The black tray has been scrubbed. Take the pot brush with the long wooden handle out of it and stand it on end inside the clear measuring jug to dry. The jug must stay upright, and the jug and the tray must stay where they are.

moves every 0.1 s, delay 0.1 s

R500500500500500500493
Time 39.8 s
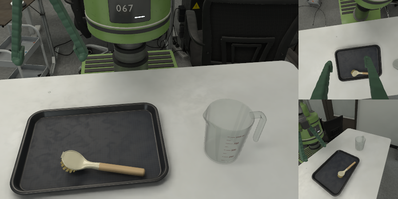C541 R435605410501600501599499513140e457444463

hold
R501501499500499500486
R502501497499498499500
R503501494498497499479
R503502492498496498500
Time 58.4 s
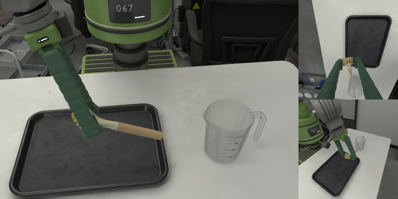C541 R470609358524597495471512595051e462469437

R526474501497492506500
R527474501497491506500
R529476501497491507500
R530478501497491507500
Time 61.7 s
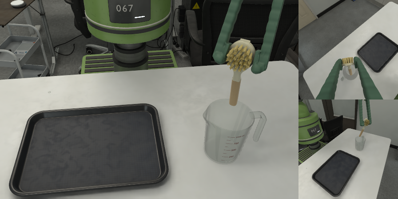C541 R545580369480591465412499547051e517449465

R500503500
R500506500
R500509500
R501512500
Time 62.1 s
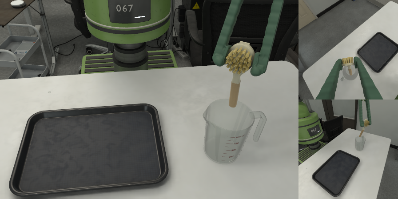C541 R545582369480591465412499547051e517449464

R501514500
R501516500
R500517500
R500518500
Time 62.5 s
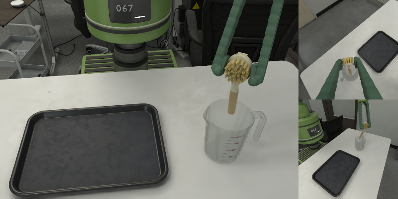C541 R545589369480591465412499547051e519452462

R500520500
R500521500
R501521500
R501521500
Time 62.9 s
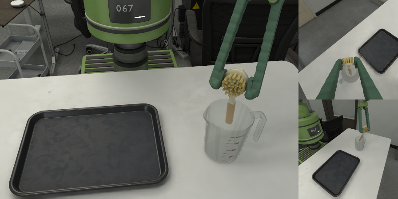C541 R545598369480591465412499547051e521456458

R501521500
R500521500
R499520500
R499518501
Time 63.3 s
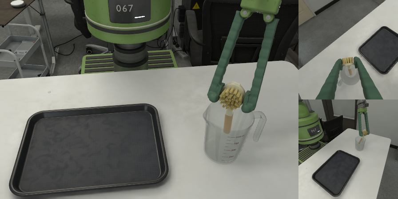C541 R546607369480591465412498547051e524461455

R500517500
R500516500
R501514499
R501512500
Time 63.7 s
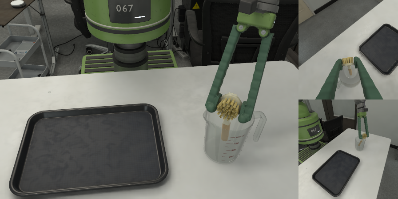C541 R546615369480591465412499547051e526465452

R500510501
R500506501
R500504500
R500502500
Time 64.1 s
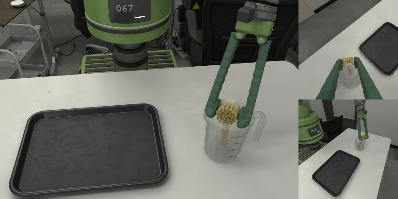C541 R546618369480591465412499547051e527468450

hold
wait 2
R500501500
R500503500
R500504501
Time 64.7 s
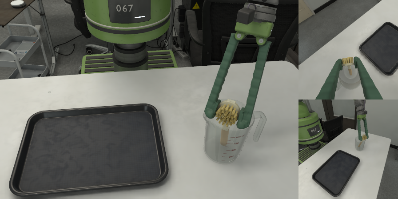C541 R546619369480591465412499547051e527468450

R500503501
R500502500
R500502500
R500502500
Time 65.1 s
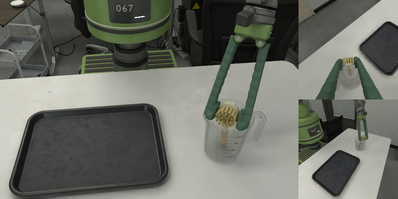C541 R546620369480591465412499547051e527469449

hold
R500500500
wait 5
R500500500500500501514
hold
